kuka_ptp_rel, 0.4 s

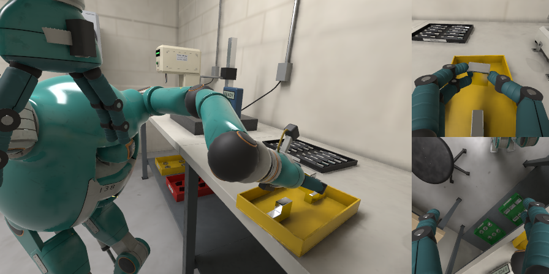R joints 138 98 -64 120 129 -113 -27, 350 -286 1077, 0 0 -100, 0 100 0, 126, tips 0 -75 146, 12 74 147, -12 74 147. L joints 133 5 -96 46 -128 113 18, 650 -3 972, 55 75 -37, 79 -61 -7, 26, tips 0 19 143, 12 -26 146, -12 -21 145. Torso joints 354. Camera 567 -442 1165, -30 91 -29, 94 33 5

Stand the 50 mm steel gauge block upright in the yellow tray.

R: PTP_REL {A1 -0.52, A2 0.21, A3 -0.28, A4 0.40, A5 -0.27, A6 0.54, A7 -0.23}
L: PTP_REL {A1 -1.78, A2 0.96, A3 -0.27, A4 0.50, A5 6.85, A6 -3.98, A7 2.75}
L: GRIP(10.9)
SET_torso({t1 3.1})
